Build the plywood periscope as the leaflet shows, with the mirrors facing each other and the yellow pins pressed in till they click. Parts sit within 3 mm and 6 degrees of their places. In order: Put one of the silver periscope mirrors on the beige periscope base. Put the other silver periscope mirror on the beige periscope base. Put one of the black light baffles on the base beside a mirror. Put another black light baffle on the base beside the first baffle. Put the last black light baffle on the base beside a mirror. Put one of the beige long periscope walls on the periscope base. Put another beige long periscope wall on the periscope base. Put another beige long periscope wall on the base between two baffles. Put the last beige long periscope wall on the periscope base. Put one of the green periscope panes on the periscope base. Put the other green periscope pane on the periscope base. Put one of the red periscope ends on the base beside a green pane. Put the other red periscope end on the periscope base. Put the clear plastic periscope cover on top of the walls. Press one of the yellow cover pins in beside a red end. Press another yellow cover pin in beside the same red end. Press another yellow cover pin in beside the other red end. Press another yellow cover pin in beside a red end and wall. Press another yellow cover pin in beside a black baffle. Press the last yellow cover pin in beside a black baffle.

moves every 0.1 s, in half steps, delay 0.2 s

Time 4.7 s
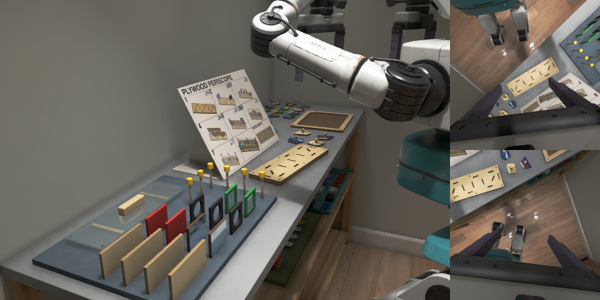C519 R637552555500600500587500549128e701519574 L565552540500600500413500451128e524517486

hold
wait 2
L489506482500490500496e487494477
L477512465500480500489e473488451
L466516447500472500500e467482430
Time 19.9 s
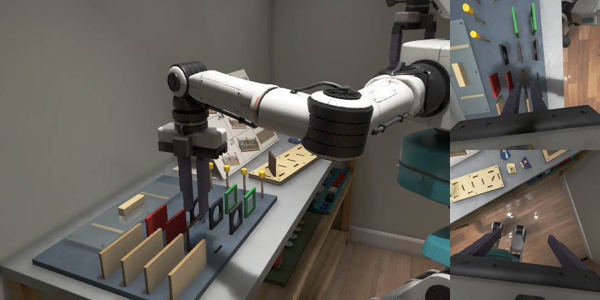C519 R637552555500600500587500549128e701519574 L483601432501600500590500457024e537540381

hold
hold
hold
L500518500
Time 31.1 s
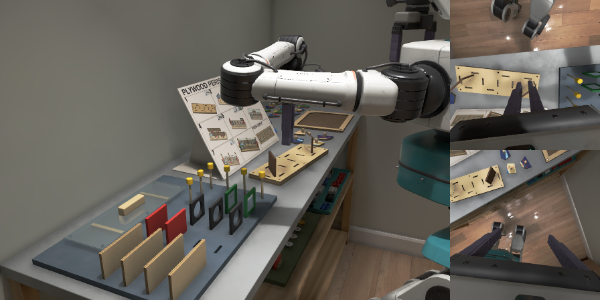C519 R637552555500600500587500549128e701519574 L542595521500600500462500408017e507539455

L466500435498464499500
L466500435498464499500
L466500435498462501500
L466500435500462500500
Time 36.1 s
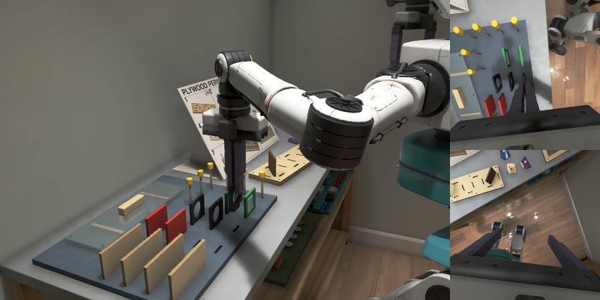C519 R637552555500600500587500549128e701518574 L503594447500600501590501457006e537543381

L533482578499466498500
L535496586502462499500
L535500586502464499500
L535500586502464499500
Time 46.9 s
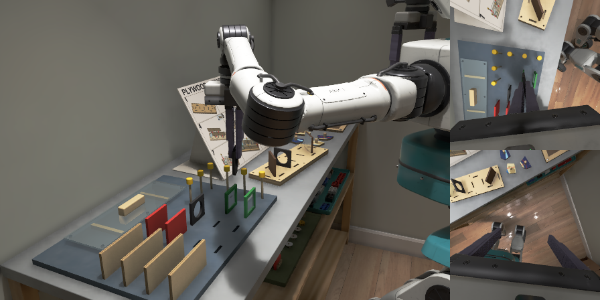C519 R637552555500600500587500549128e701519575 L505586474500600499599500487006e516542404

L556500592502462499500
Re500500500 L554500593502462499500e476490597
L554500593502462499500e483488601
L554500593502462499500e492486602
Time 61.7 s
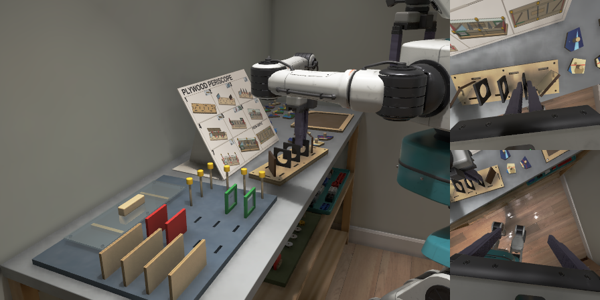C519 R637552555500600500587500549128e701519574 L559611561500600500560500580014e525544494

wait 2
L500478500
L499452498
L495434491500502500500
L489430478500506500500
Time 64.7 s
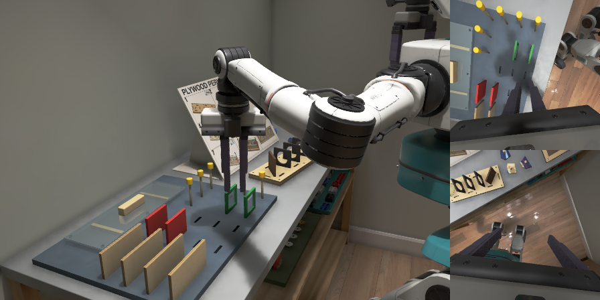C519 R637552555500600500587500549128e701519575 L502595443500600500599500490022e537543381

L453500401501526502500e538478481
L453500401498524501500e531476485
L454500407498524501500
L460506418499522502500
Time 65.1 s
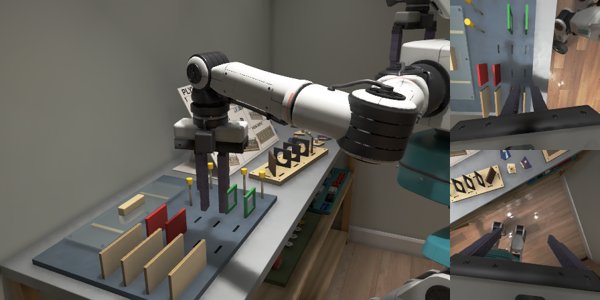C519 R637552555500600500587500549128e701519574 L491595421501600501596500471026e548539374

L470520438499516502500
L480534460498510501503
L488532481
L494524495498502501500
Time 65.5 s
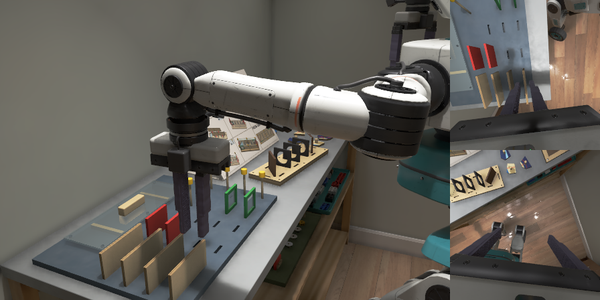C519 R637552555500600500587500549128e701519575 L484597406500600501591500459026e551537373

L500512500498502501497
L501504502
hold
hold
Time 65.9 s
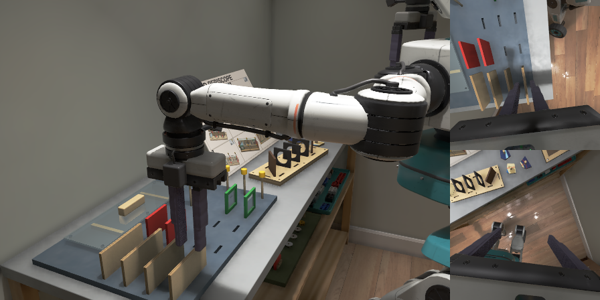C519 R637552555500600500587500549128e701519575 L482602403500600500590500456029e551538373

L500500500
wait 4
L500518500e503514497
L499536498e502516499
L498542499
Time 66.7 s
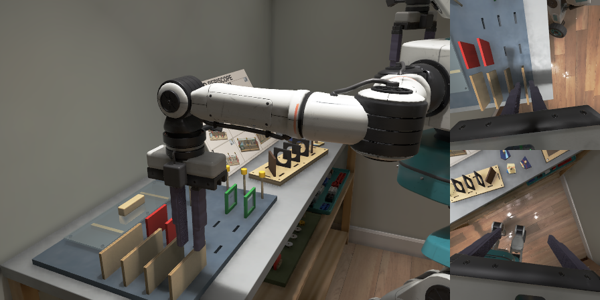C519 R637552555500600500587500549128e701519574 L482602403500600500590500456024e551538373

L500536500
L500520500
L500508500
hold
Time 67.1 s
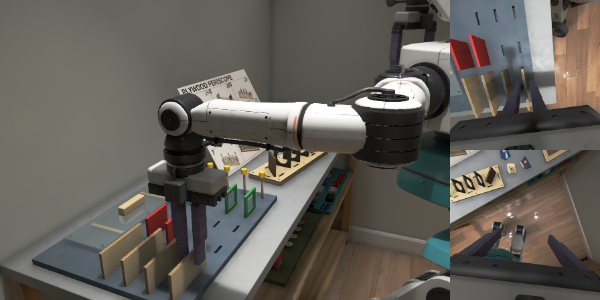C519 R637552555500600500587500549128e701519574 L482610403500600500590500456024e551540373

L500500500501498502477
hold
L500500500502500499500
hold
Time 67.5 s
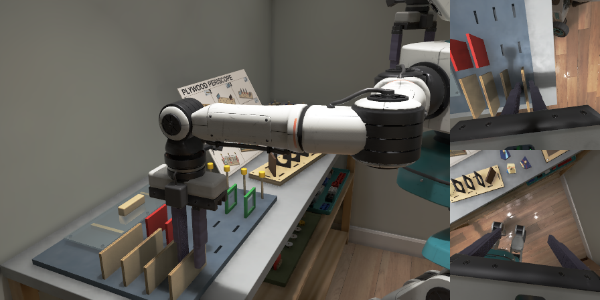C519 R637552555500600500587500549128e701519574 L482611403500600500590500457024e551540373

L500500500
hold
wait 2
L500476500
L500450500
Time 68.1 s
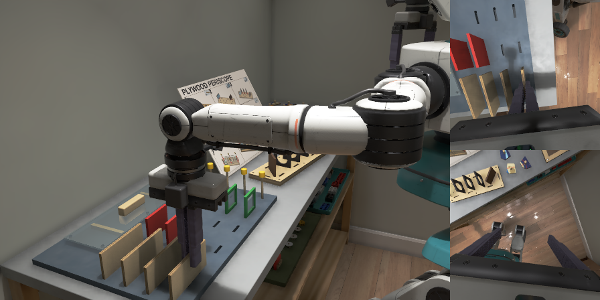C519 R637552555500600500587500549128e701519574 L482611403500600500590500457005e551540373

L500430500
L499420502e495486504
L493416512
L484424532e472466519
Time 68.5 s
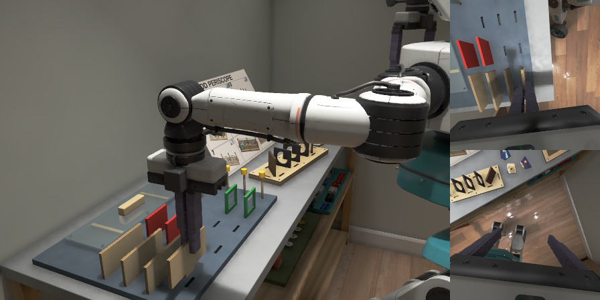C519 R637552555500600500587500549128e701519574 L482604403500600501590500457005e551538373

L469452559498502499500e449464533
L456480584498504501500e433490542
L451496596500506500500
L456500598
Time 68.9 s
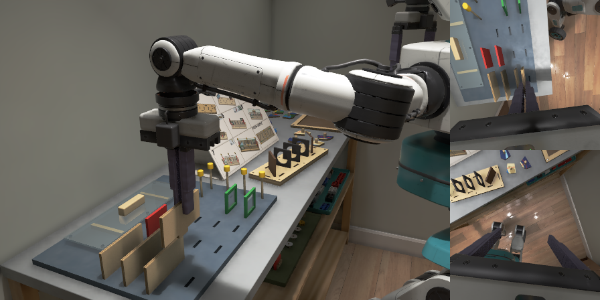C519 R637552555500600500587500549128e701519574 L480587408500600500590500457005e545532377

L465500602501504502500
L474500605501504502500
L487500606501504502500
L498500607501504502500
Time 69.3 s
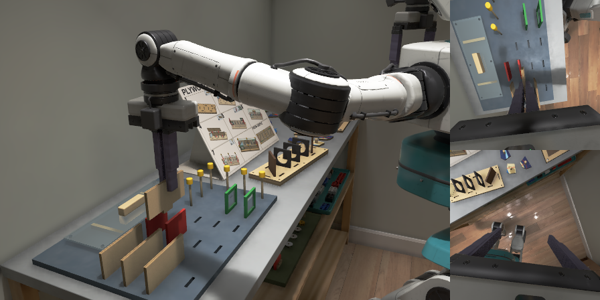C519 R637552555500600500587500549128e701519574 L469586432500600500588499453005e529534389

L512500607500506500500
L522500604
L535500600502504499500
L547500597502504499500
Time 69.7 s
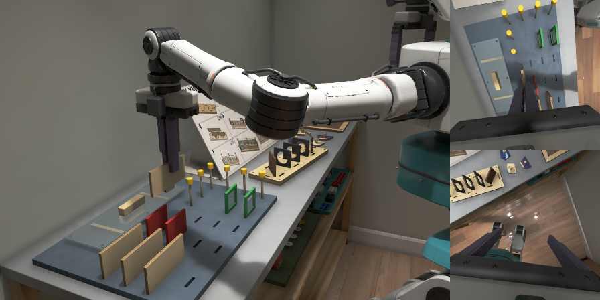C519 R637552555500600500587500549128e701519574 L468586452500600500587500451005e518539402

L556500592501504502500
L563500588500504500500
L566500585502504499500e481512549
L570500582501504498500e483510555
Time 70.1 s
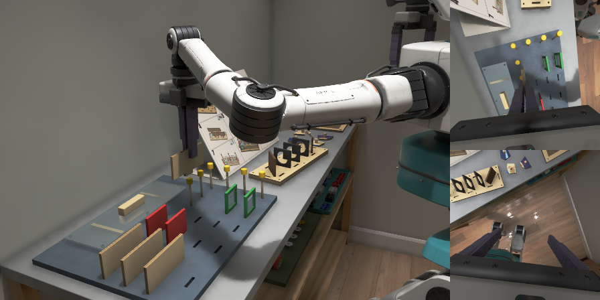C519 R637552555500600500587500549128e701519574 L478586476499600500585500448005e512544414

L571500581501504498500e484510561
L572500583500504500500e486510567
L572500583500504500500e488498568
L570500582502504499500e491484569
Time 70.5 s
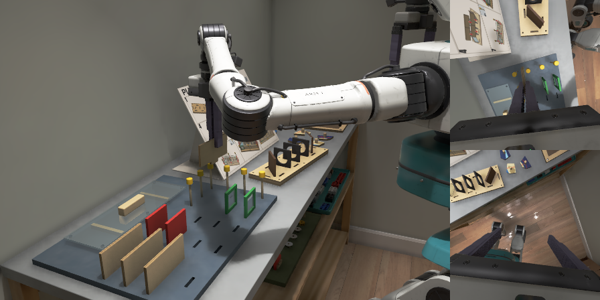C519 R637552555500600500587500549128e701520574 L494586495500600500584500445005e508547427

Re503494497 L570500582501504498500e497476568
Re503492497 L571500581501504498500e500470571
L571500581502504499500e505470574
L569500580502504499500e509472574
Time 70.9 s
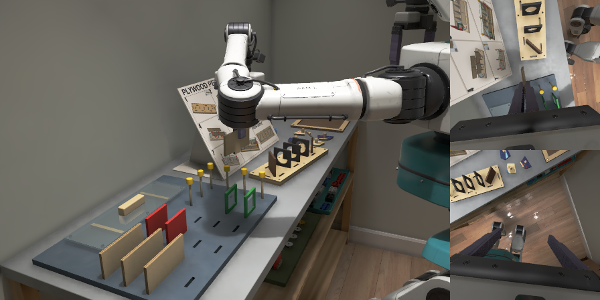C519 R637552555500600500587500549128e701519574 L509586513500600500582500443005e506545442

L563500575502504499500e513476575
L557502567e516484570
L544514552502502499500
L531526535
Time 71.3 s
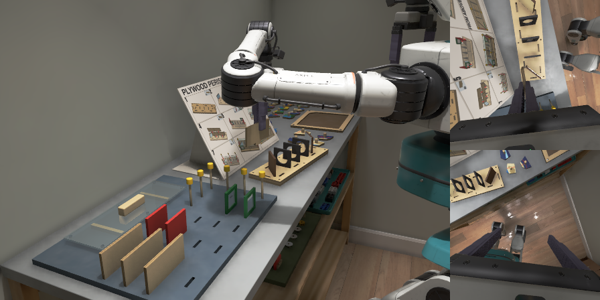C519 R637552555500600500587500549128e701519574 L524586530500600500580500441005e508538459

L516528518500502500500
L504522507
L500512500
hold
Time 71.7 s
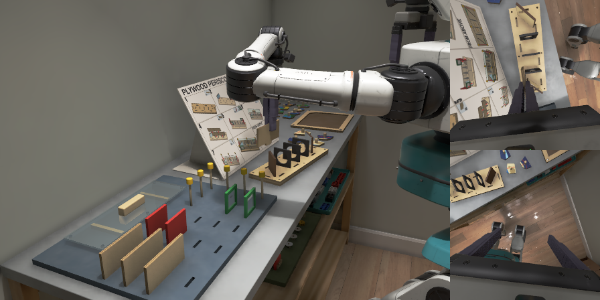C519 R637552555500600500587500549128e701519574 L531590538500600500580500440005e510539468

hold
hold
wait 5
L499518502
L495538504
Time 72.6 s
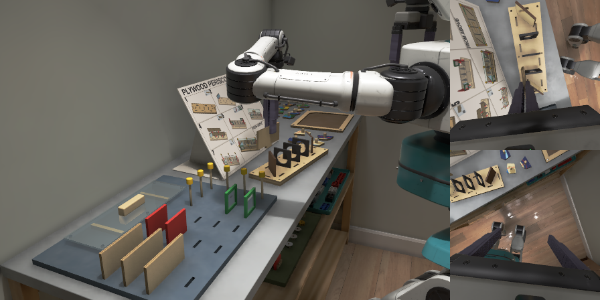C519 R637552555500600500587500549128e701519574 L531592538500600500580500439005e510540468

L497554503
L502558499
L503550497
L503536497
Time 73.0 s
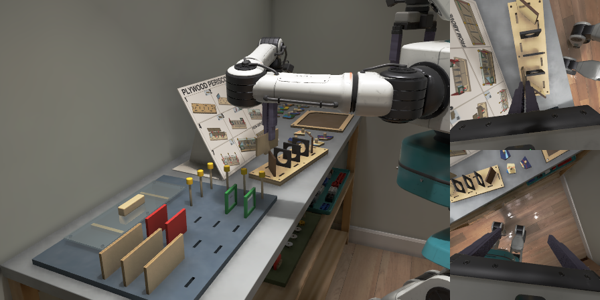C519 R637552555500600500587500549128e701519574 L531599539500600500580500439005e510543468

L502526499
L500520500
L500516500
L500514500
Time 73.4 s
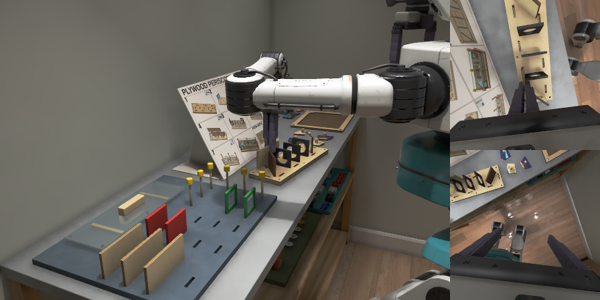C519 R637552555500600500587500549128e701519574 L531607538500600500580500439005e510547467

L500510500
hold
hold
L500504500500500500514
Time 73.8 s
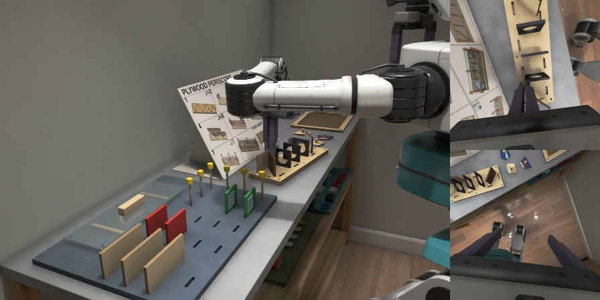C519 R637552555500600500587500549128e701519574 L531610538500600500580500439005e510548466

L500504500500500500508
hold
hold
hold
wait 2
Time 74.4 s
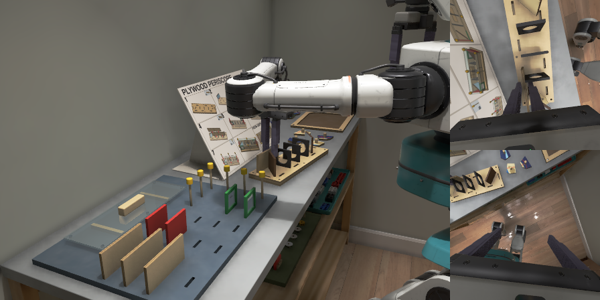C519 R637552555500600500587500549128e701519574 L531611538500600500580500439018e510548466

hold
L500478500
L499454498
L496434493
L490430480500498500504
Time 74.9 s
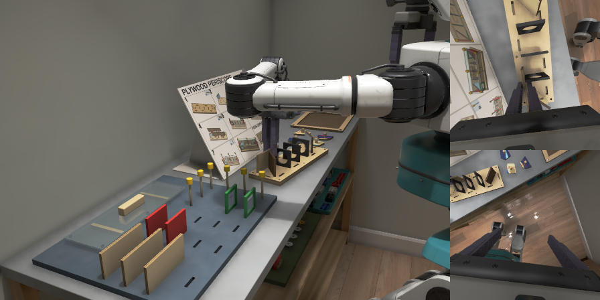C519 R637552555500600500587500549128e701519574 L531609538500600500580500439013e510547466

L477450450
L465476421500496500500
L456492405499496498500
L455498401498496499500
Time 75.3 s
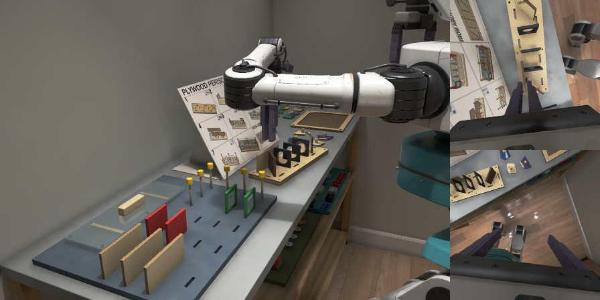C519 R637552555500600500587500549128e701519574 L529596533500600501580501440017e508542461

L455500401498496501500
L455500403498496501500
L455500403498496499500
L455500403498496499500
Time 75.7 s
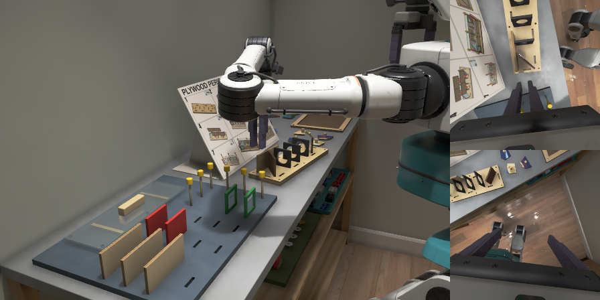C519 R637552555500600500587500549128e701519574 L519595512500600501582501443017e506543439

L455500401500494500500
L455500401500494500505
L455500401498496501500
L455500403498496501500
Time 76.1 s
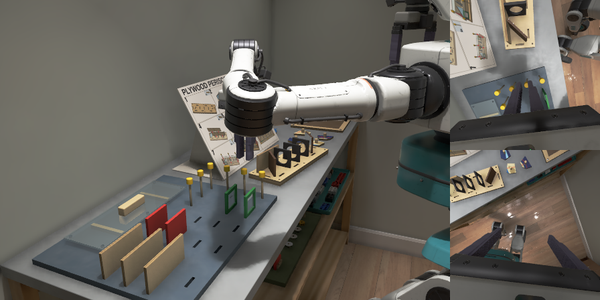C519 R637552555500600500587500549128e701519574 L509595490500600501584501446017e511543416

L455500403498496501500e544504429
L455500401498496501500e544508437
L453500401498496501500e542508444
L453500403498494501500
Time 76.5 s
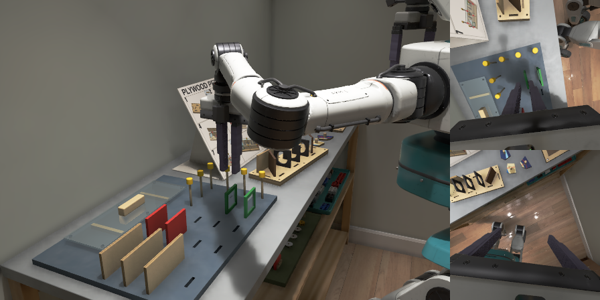C519 R637552555500600500587500549128e701519574 L499595469500600501586501448022e521543398

L455502403
L455500401498496501500
L455500401500496500500e539486468
L455500401500496500504
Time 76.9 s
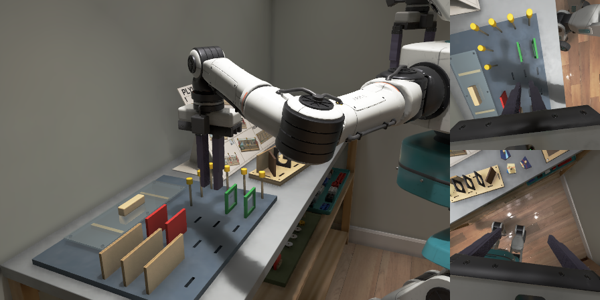C519 R637552555500600500587500549128e701519574 L489595447500600501587500451022e530544386

L455500403498496501500
L456500405498494501500
L457502410
L462506419499496502500e508502493
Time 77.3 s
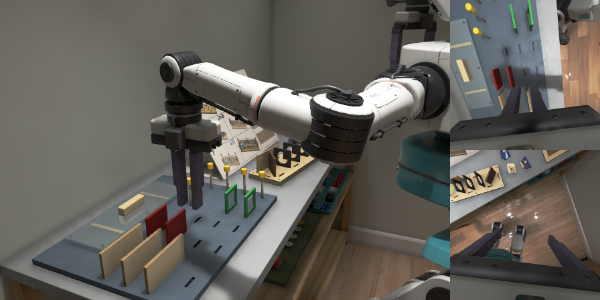C519 R637552555500600500587500549128e701519574 L480595428501600501588500453024e538542381

L473520441e503508497
L483534463
L491532482498498501503
L496522493
